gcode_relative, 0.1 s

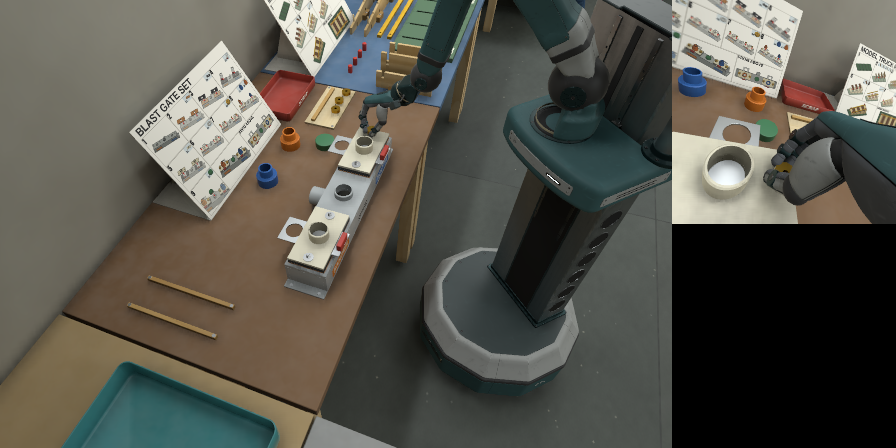R 372 -340 922, 27 8 -96, 32 -95 1, 11, tips 21 36 122, 22 58 124, 4 66 124. Base. Camera 843 594 1801, -22 -59 -78, -91 40 -4

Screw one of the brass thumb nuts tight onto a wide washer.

G91 G1 X0.0 Y0.0 Z0.0 A0.0 B0.0 C0.0 S0.0
M100 (thumb) -1.2 0.8 1.0
M100 (index) -0.3 -2.8 0.1
M100 (middle) 0.3 -3.1 -0.7
